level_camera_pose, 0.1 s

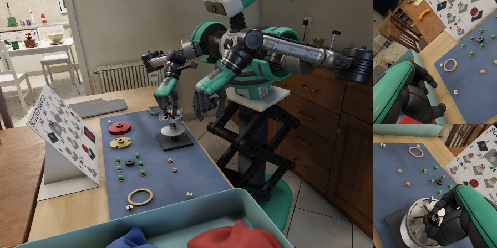R -88 434 1034, 12 99 -10, -64 0 -76, 13, tips 15 27 124, 15 66 125, 7 45 63, -10 42 56, -22 42 51. L 43 314 716, 0 100 0, 98 0 22, 20, tips 15 -22 124, 15 -71 125, 6 -43 74, -10 -40 66, -21 -39 60. Base. Camera 572, -3 43 90, 100 6 0
R478609509512599490436500424013t500500500i500500500m500500500r500500500l500500500 L511578429500600500598500522020t500500500i500500500m500500500r500500500l500500500 B500500500

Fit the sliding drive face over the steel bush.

R478610509512599490436500424000t501514496i502486496 Lr500499499
